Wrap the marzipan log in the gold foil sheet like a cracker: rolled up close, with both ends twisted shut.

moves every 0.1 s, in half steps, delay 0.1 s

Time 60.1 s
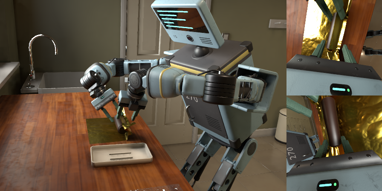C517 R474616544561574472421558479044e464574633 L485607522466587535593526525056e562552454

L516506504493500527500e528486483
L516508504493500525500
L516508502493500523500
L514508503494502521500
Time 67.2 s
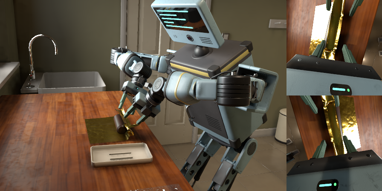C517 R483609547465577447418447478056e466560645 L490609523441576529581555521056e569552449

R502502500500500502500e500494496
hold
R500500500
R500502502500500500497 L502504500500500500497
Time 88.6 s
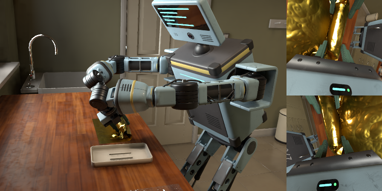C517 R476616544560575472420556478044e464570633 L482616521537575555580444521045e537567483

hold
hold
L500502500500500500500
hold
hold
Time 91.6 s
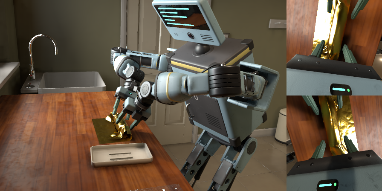C517 R476615544470580448415452477059e466560645 L482615521447579530585548523059e564547454

R498504498497500510500 L498504500497500510500e502500498
R496504500499500508500 L496504500499500508500
R496502500499500506500 L496504500499500506500
hold
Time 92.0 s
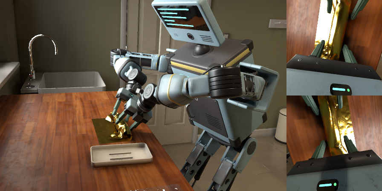C517 R476616544464576446419446478059e465562644 L482616521442576529581554522059e564548453

hold
hold
R500502500500500500497 L500502500500500500497
R502502500
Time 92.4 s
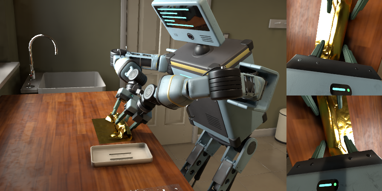C517 R475616544464576446419446478057e465562644 L482616521441575529581555522059e564549453

R502502500500500500497 L502502500500500500497
R502502502
R502502502500500500497 L502500500500500500497
R500500500
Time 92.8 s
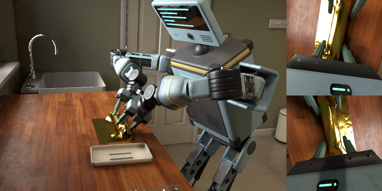C517 R476616544464576446419446478050e465562644 L482616521441575529581555522050e564549453

R500500500500502500497 L500500500498500500497
Re500492498
R500500500501500494497 L500500500501500494497
R500498498503500488500 L498500500503500488500
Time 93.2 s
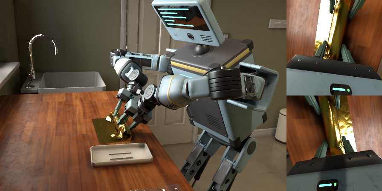C517 R476616544464576446419446478045e466561644 L482616521442576528581554521045e563548454

R500500498504500482497 L498500500506500483497
R500500500506500479500 L498500500506500479500
R500502502507498477500 L498500500507500477500
R500502502507498473500 L500500500507500473500
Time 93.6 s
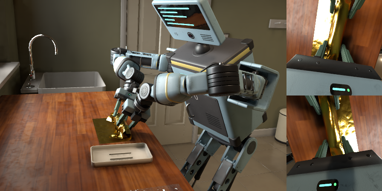C517 R476616544474582449412459477045e466560645 L482616521453582531588542523044e561546456

R502504500509500469500 L500500500507500471500
R500504500510500467500 L500500500509498469500
R500502502510500465500 L498498498510498467500
R500502502510500465500 L498498498510500465500
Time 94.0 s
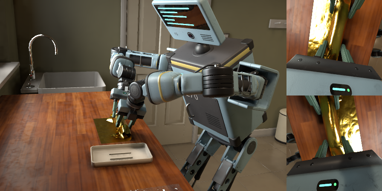C517 R476616544495589454405481475045e466560645 L482616521472589537595519526044e557550459

R500500502510500465500e497502490 L498498496510500465500
R500500500510498465500 L498500496510500465500e467518529
R500502500512498465500 L498500496508500465500
R500502500512500465500 L498500498508500467500
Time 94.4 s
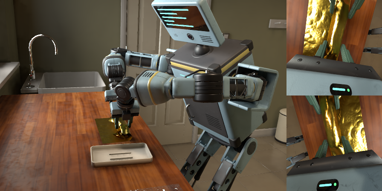C517 R476616544519590461404509474045e465561642 L482616521497590544596490525045e550555465

R502502500510500465500 L500502500508500467500
R502502500510500467500 L500500500508500467500
R500500502507498469500 L498500500507500469500
R500500502507498471500 L498500500507498473500
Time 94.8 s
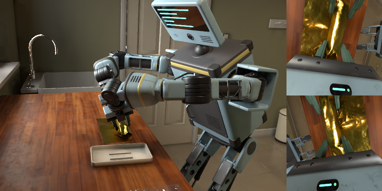C517 R476616544542585467410535476045e464566638 L481616521520584550591465523044e542560474

R500500502507500475500 L498500502507500475500
R500500500506500479500 L500500500504500478500
R500500500506500483500 L500502500504500482500
R500500500503498486500 L500502500503500486500
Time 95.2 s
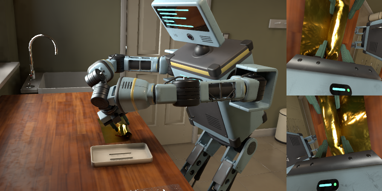C517 R475616544557577471418553478045e464569634 L481616521535577554582447522044e537565483

R500500500501498492500 L500500500501500492500
hold
hold
R500498500500500502514 L500498500500500504515
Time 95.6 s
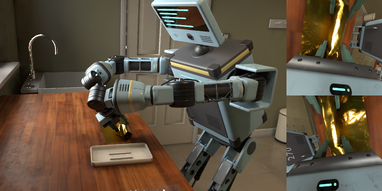C517 R475616544561574472421557478045e464570633 L481616521539574555579443521044e536566485

R500496500499500506500 L500496500499500506500
R500494500499500508500e502484504 L500494500497500508500
R498494500497500508500 L500494500497500508500
R496494500497500512500 L498494498497500512500
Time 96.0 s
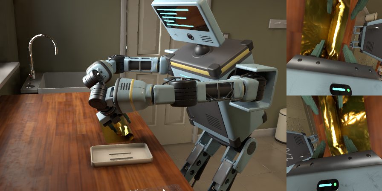C517 R475615544558577472418553478059e464567634 L481615521535577554582447522059e538563482

R498498500497500514500 L498498498497500514500
R498494498494500519500 L498494498496500520500
R498496500493500525500 L500496500493500525500
R502494502493500529500 L500494500493500529500
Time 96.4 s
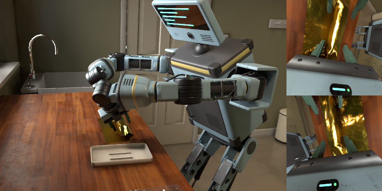C517 R475614544548582469412542476059e464564637 L481614521525582551588459523059e542559474

R504496502493500531500 L502494500493500531500
R504496500491500531500 L504496502491498531500
R504496500491500531500 L504498502491500531500
R504496500492500533500 L502498502492500533500
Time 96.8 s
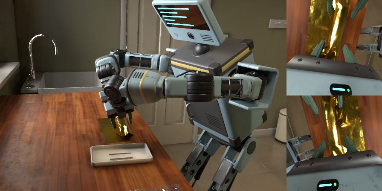C517 R476613544527589463405518474059e465561642 L482613521505589545595482526059e549554466

R504498500492500533500e504476515 L502498500492500533500e533472469
R502500500491500531500 L504500498493500531500
R502502502491500531500 L502500498491500531500
R502504502493500531500 L502502500491500531500
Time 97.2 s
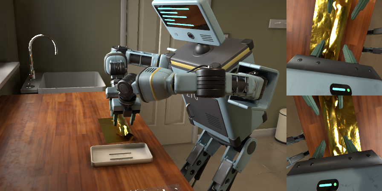C517 R476613544505590457404493474059e466557645 L482613521482590540596508526059e556548460

R502504502493500531500 L502502500493500531500
R502504500491500529500 L504504498493500529500
R502504500493500527500 L504504500493500527500
R500504500493500527500e499498494 L500504502493500527500e514474498
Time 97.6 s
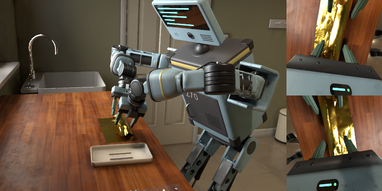C517 R477614544484586452408469475059e466557645 L483614521462586534592531524059e561544456

R500502498493500525500 L498504502493500525500
R498504500494500519500 L498504500494500519500
R496504500496500516500 L496504498496500516500
R496506500497500512500 L496506498497500512500
